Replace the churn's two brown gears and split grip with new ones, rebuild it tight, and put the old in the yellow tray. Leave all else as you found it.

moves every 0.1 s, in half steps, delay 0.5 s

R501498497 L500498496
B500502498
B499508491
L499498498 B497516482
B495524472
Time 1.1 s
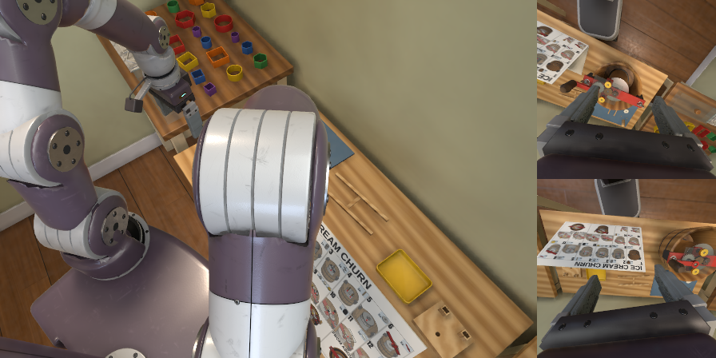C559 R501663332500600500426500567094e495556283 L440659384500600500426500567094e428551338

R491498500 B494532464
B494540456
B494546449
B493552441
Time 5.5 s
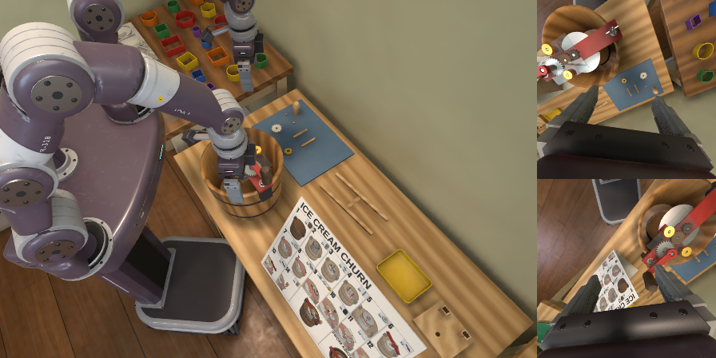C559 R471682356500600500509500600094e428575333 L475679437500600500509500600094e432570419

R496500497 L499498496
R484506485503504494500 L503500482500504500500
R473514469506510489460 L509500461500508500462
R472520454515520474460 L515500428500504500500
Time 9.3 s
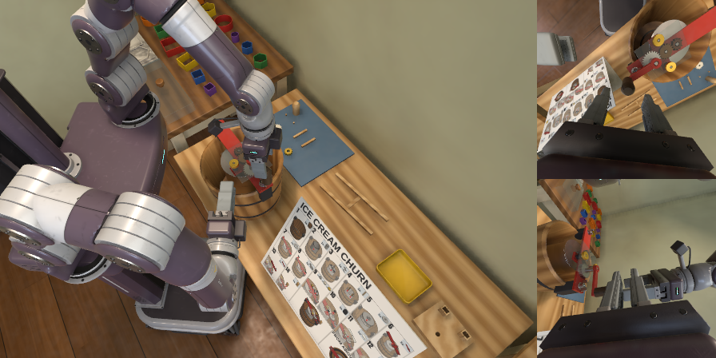C559 R465674350504500600500400500017e451607295 L484680366500600500521500598056e438575389

L497524504
L497540504
L497548504
L498544502498500500500
L496538501
L496528501
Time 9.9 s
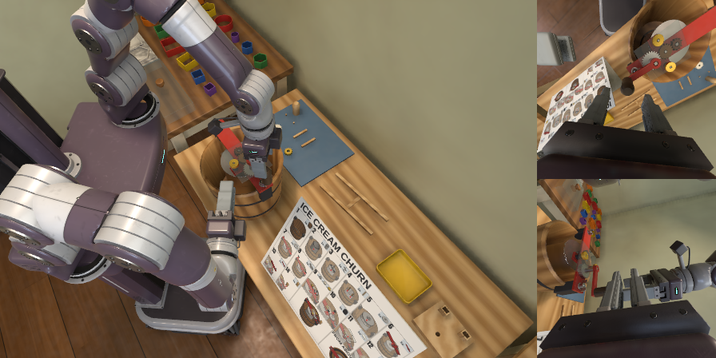C559 R465674350504500600500400500017e451607295 L484681367500600500521500598056e439576389

L496516501
hold
hold
L500498502500500500460
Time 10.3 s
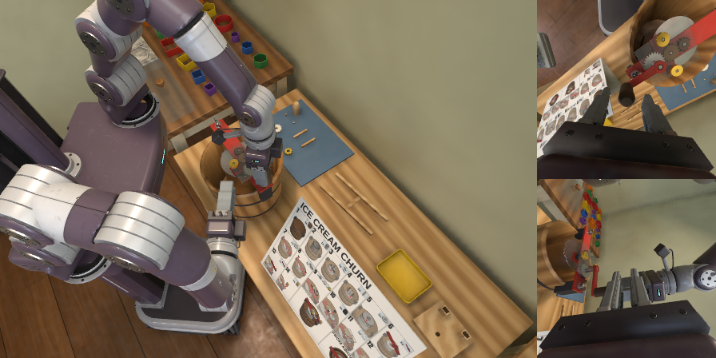C559 R465674350504500600500400500017e451606295 L484691367500600500521500598056e444580387

L500498502500500500460
L498498502500500500465
hold
hold
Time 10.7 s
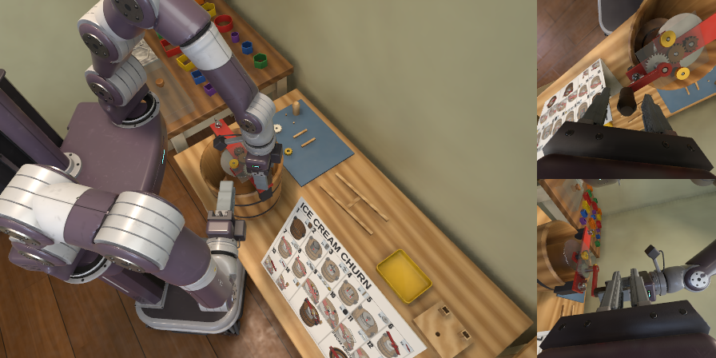C559 R465674350504500600500400500017e451606295 L484694367500600500521500598056e445582386

L498490502
L500478500
L500466500
L500460500
L500464500
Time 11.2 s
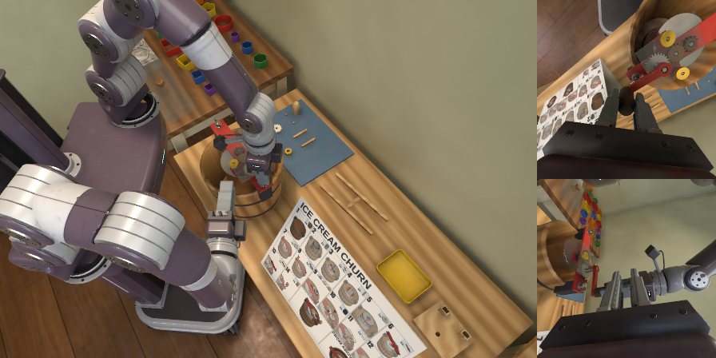C559 R465674350504500600500400500017e451607295 L484694367500600500521500598028e446582386

L500468500
L500480502
hold
L498498502
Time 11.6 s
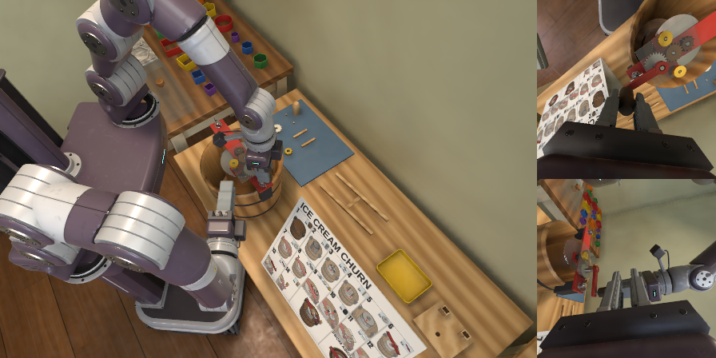C559 R465674350504500600500400500017e451607295 L484689367500600500521500598028e442579388

hold
hold
hold
hold
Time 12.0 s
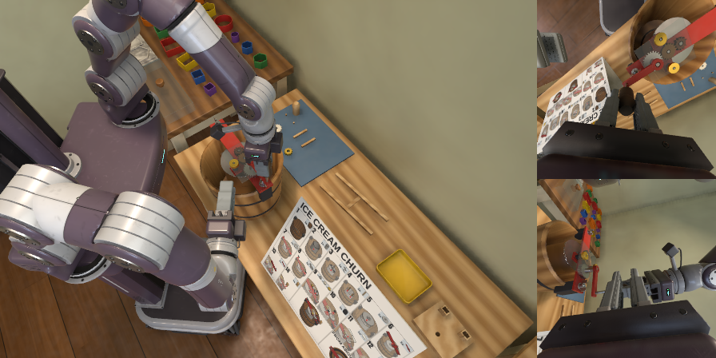C559 R465674350504500600500400500017e451607295 L484684367500600500521500598028e440577389

L496498499
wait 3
L510490510500502500500
L525484519500506500500
L546500535500512500500
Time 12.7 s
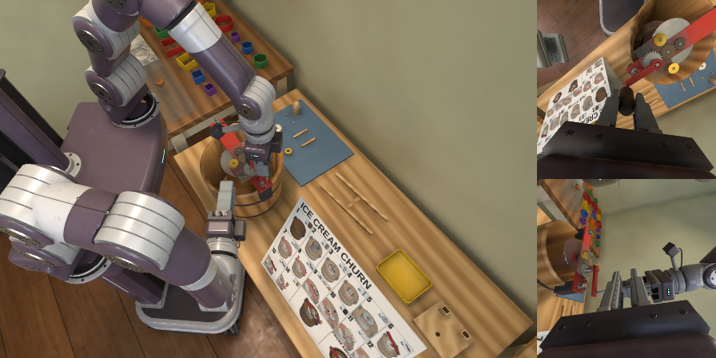C559 R465674350504500600500400500017e451607295 L484684367500600500521500598028e440577389

L566528549500520498500
L572566552500528498500
L564592548500532498500
L555606545500532498500
L549608542501534496500
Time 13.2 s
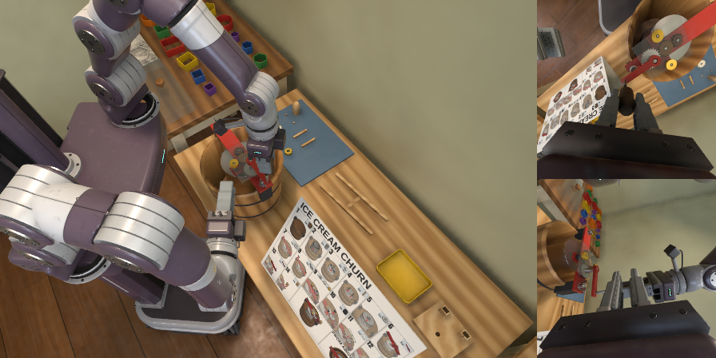C559 R465674350504500600500400500017e451607295 L488682369499600500524501597028e443578390

L548608539501534496500
L550608538501534496500
L552610538501536496500
L552608540501534496500
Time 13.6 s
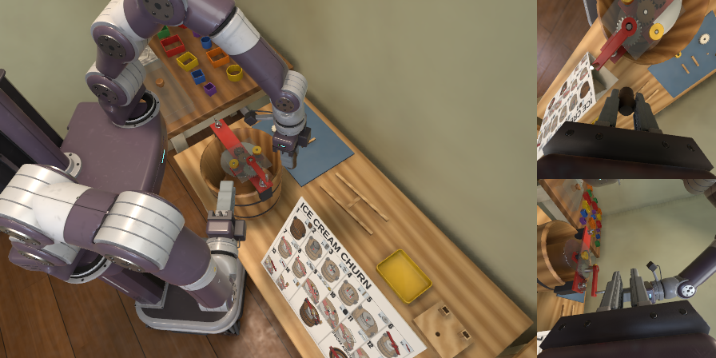C559 R465674350504500600500400500017e451606295 L503698380498600499544501590028e460592393

L544596535501526496500
L536576525501516496500
L525554517
L514534511
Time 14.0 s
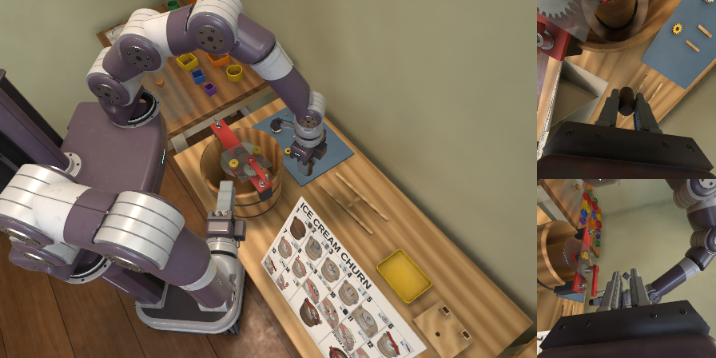C559 R465674350504500600500400500017e451606295 L514721388499600500565501576028e473612396

L505516505
hold
hold
hold
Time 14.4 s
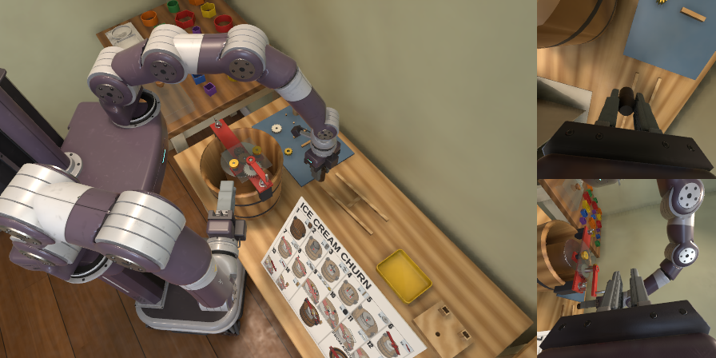C559 R465674351504500600500400500017e451606295 L523741395499600500577501564028e480630399

hold
hold
B505496498
B515488494
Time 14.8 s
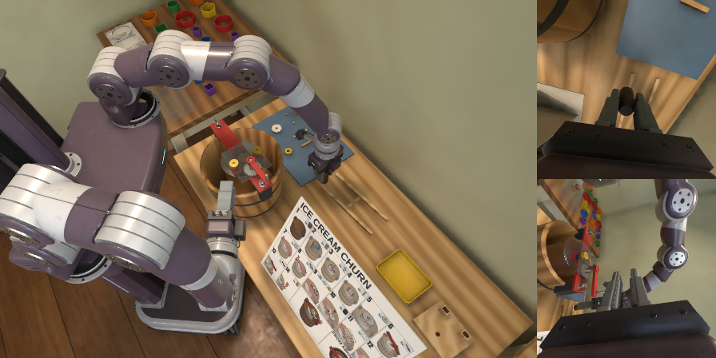C559 R465674350504500600500400500017e451606295 L525744395500600500577499564028e480633400

L502500498 B525480490
B533473486
B541467483
B545464482
B548461480
B548460480
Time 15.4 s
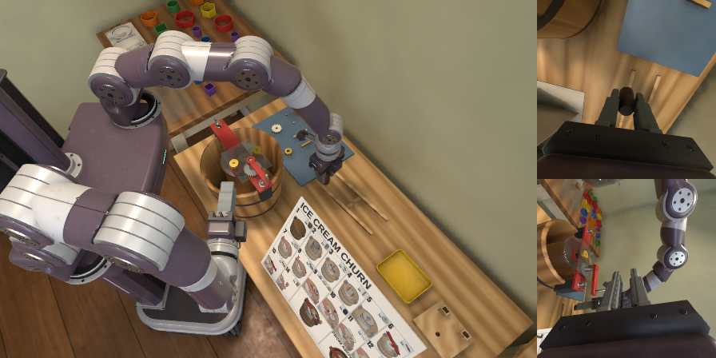C559 R467674347505501600500400501017e455607289 L528744391501600500578500563028e486633393

B547461481
B543465482
B536471485
L496496504498500500500 B529477488
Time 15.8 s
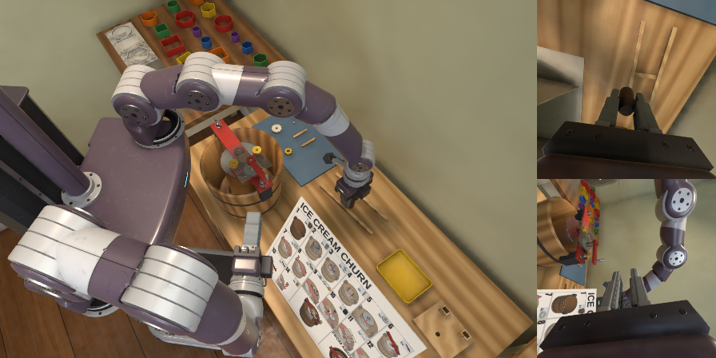C559 R485674325511500599500400500017e468607268 L547744367500600500581500559028e505633370

B520484492
B509493496
hold
hold
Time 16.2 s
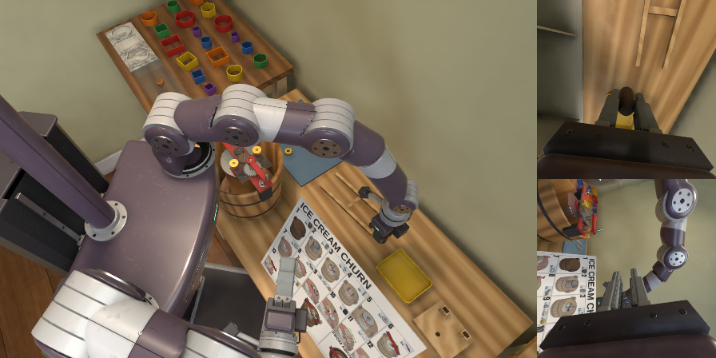C559 R500674301516500599500400500017e480606247 L565744339500600501584499554028e522633347

hold
L500500498
hold
hold
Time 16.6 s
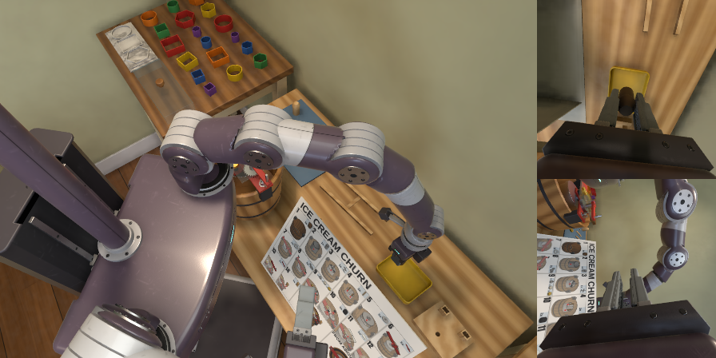C559 R505674293518500598500400500017e483606241 L571744329500600500585500553028e527632340

hold
hold
L498494502
L498496502
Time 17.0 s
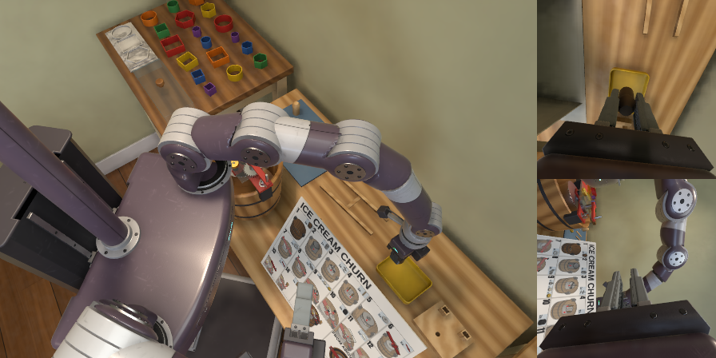C559 R505674294518500598500400500017e483607241 L570744330500600500585500553028e527633341

L496516502
L492538504
L494538506
L496528506
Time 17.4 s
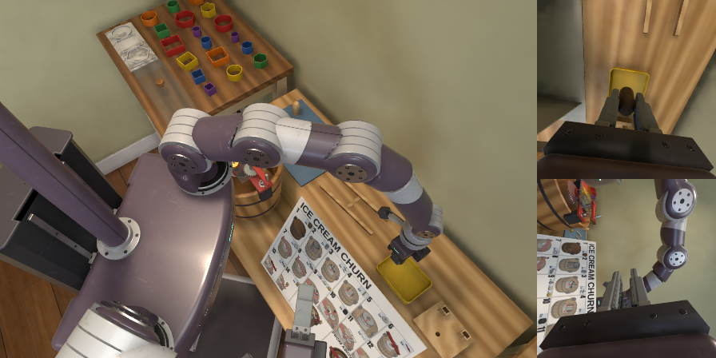C559 R505674294518500598500400500017e483606241 L570744330500600500585500553028e527633341

L496514504500498500500
hold
hold
hold
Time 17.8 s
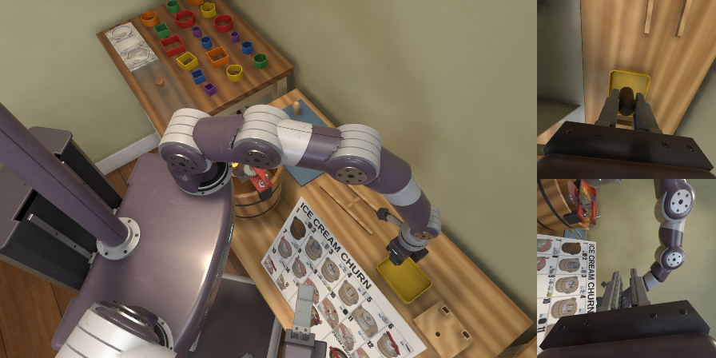C559 R505674294518500598500400500017e483606241 L570749330500600500585500553028e527638341

hold
L500498498
hold
hold
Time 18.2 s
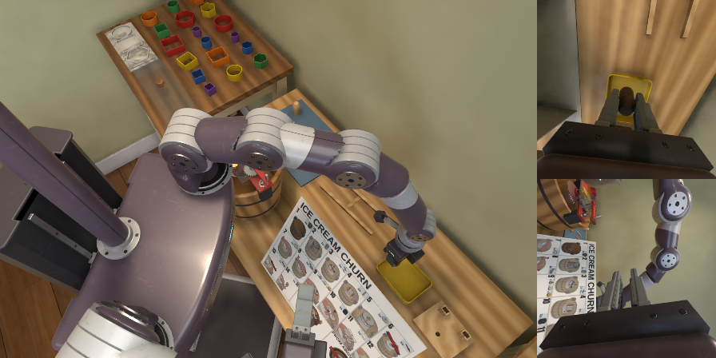C559 R505674294518500598500400500017e483606241 L569752331500600500584500553028e527639341

hold
L496516502500498500500
L494534504500494500500
L494540504
L496536504500498498500
L496532502
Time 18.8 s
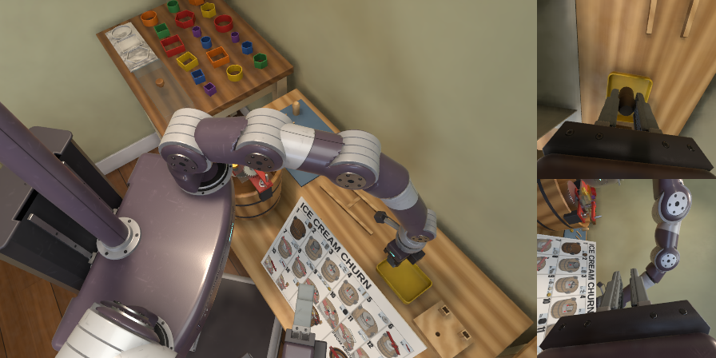C559 R505674294518500598500400500017e483606241 L570752331500600500585500553028e527640341

L498526500
L498514500
hold
hold
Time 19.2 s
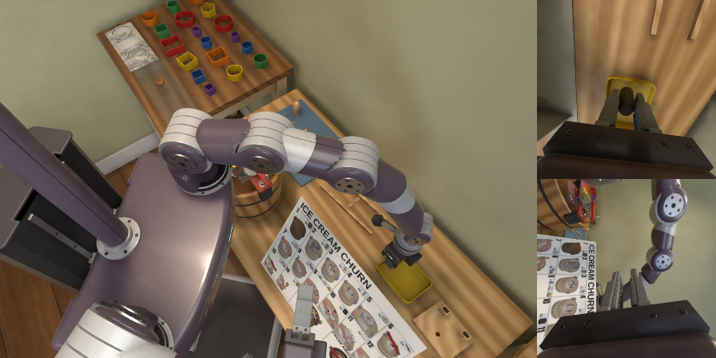C559 R505674294518500598500400500017e483606241 L569759331499600500583501556028e528647341

L498498500500500500514
L498498500500500500509
hold
hold
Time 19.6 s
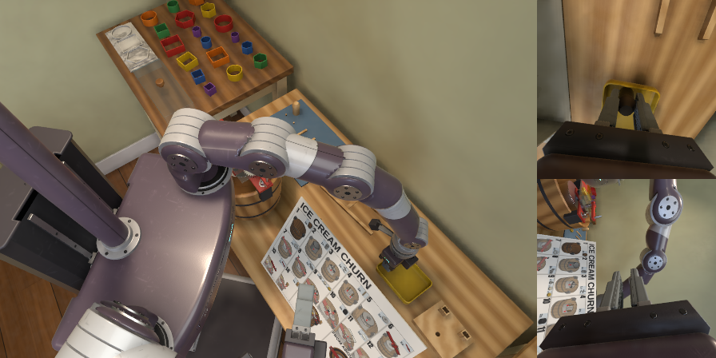C559 R505674294518500598500400500017e483606241 L569764331500600500583500556028e527651341

L498494500
L498478502
L500460502
L500448502
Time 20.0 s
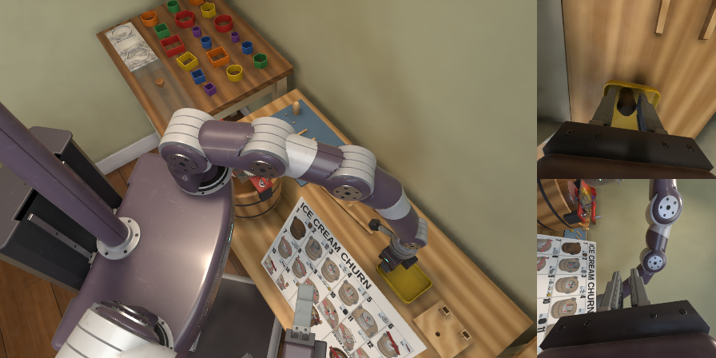C559 R505674294518500598500400500017e483606241 L569764331500600500583500556037e527651341

L498442502500500500505
L490430502
L482420501
L464406498
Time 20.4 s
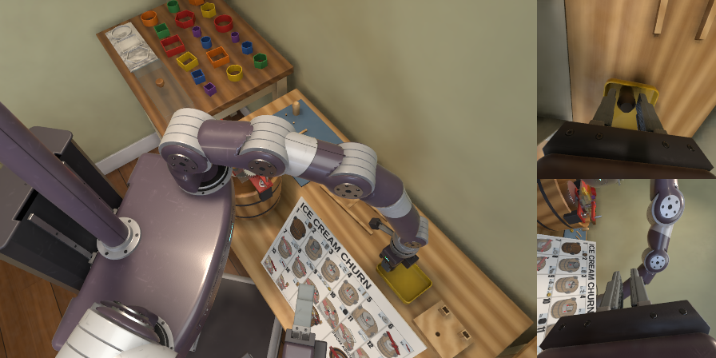C559 R505674294518500598500400500017e483606241 L569759331500600500583500556037e527646341

L446394498
L438388497
L438386497
L438388497500502504500
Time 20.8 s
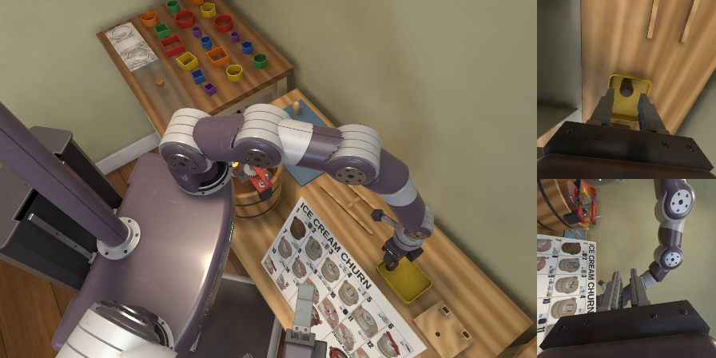C559 R505674294518500598500400500017e483606241 L567745332501600500583499556042e526631341

L434388495
L426392493502504502500
L418398489502508502500
L413402484500510504500
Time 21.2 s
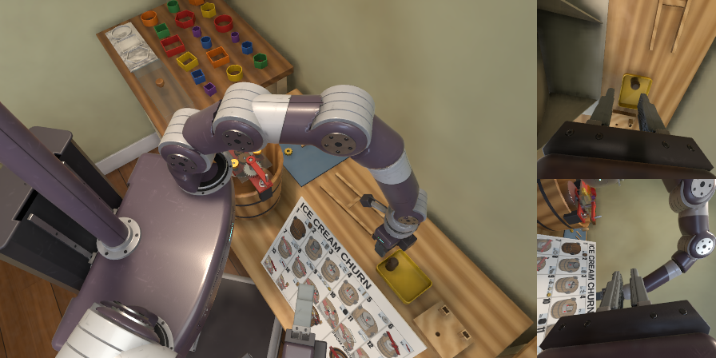C559 R505674294518500598500400500017e483607241 L556722331502600500583499556042e517606341

L413406480500512504500
L419420483500514504500
L427436485500514504500
L446456490500510502500
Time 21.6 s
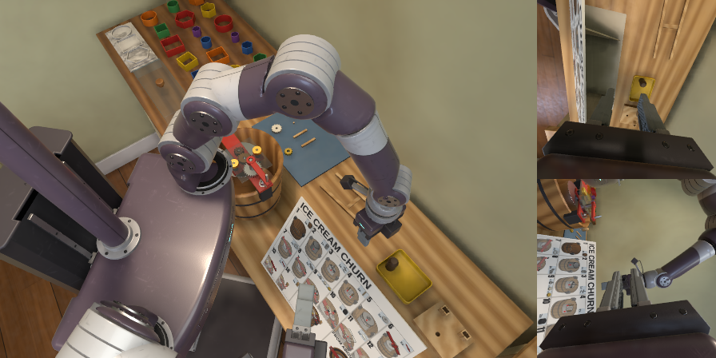C559 R505674294518500598500400500017e483607241 L540699329502600500585498553042e500585342

L466472493500506502500
L484486497
L494494500500502502500
hold
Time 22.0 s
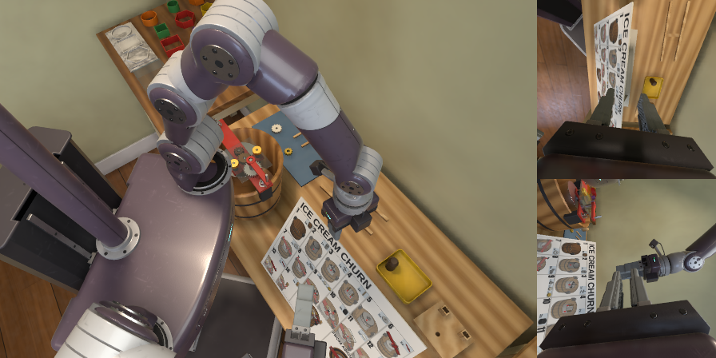C559 R505674294518500598500400500017e483607241 L523681325501600500589499545042e480573345

hold
hold
B495504502
B486511506
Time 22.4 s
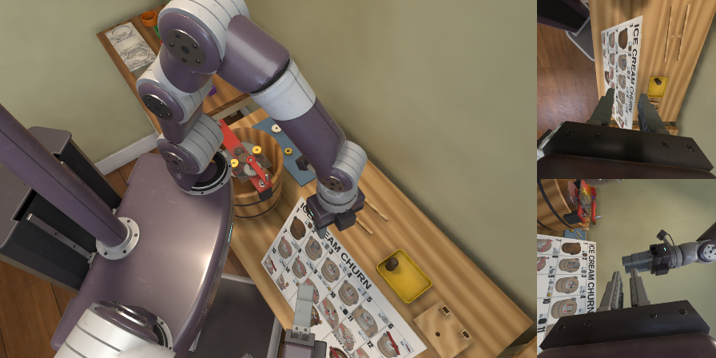C559 R505674294518500598500400500017e483607241 L519678324500600500591500542042e475570346

B475520509
B467526513
B459532516
B454536518
B451538519
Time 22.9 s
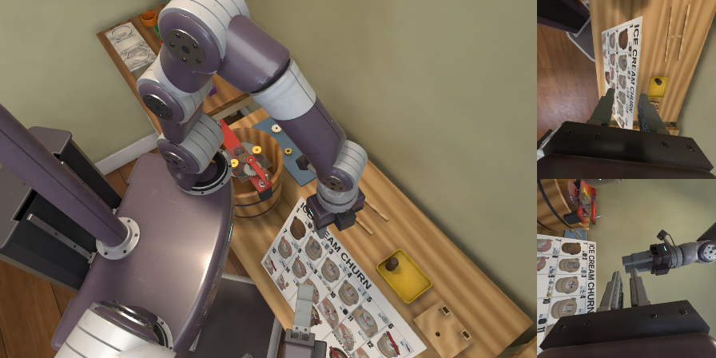C559 R504674294518500598501400500017e482606244 L518678325500600500591500542042e473570349

B450539519
B451538519
B455535517
B460531515
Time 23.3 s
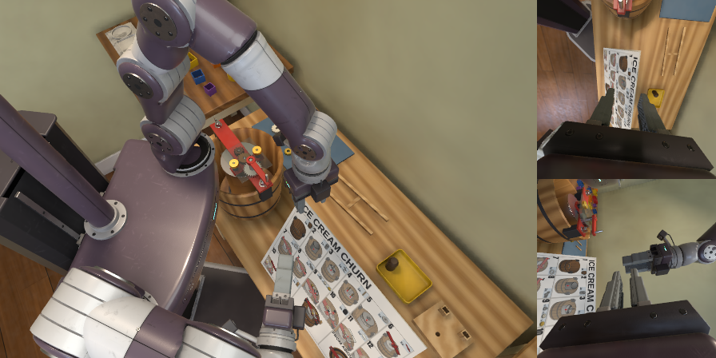C559 R492674314513500599500400500017e471606264 L505678345500600500589500546042e457570368

B468525513
B478518509
B488510505
hold
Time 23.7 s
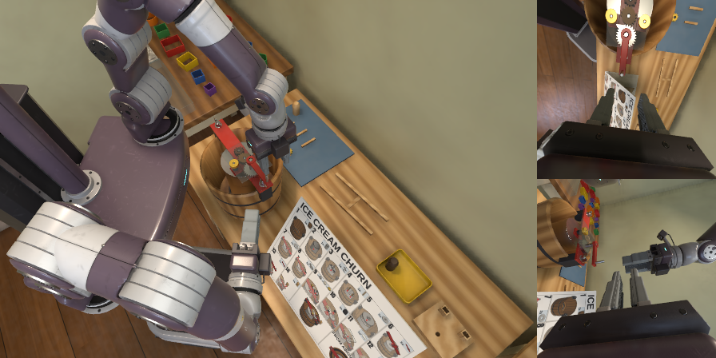C559 R475674339508500600500400500017e457607286 L486678371500600500586500551042e438570390

hold
hold
hold
hold
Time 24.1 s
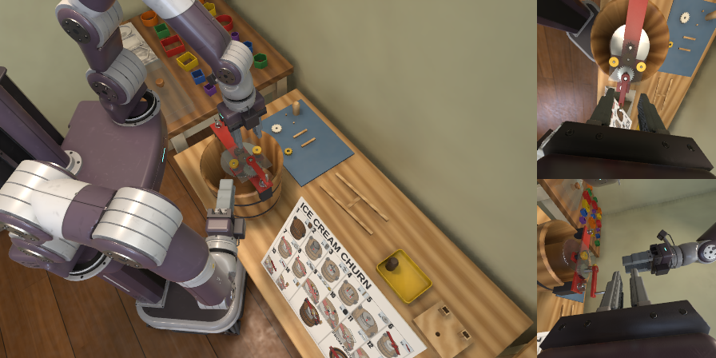C559 R463674353505500600500400500017e450607297 L473677385501600500584500554042e428571400

hold
hold
hold
L498502500
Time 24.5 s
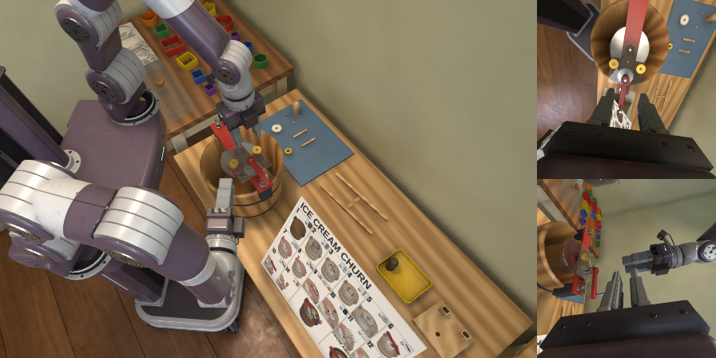C559 R465674352504500600500400500017e450607297 L474678384500600500584500554042e428571400

L496510499
L496542499
L496570499
L498566498
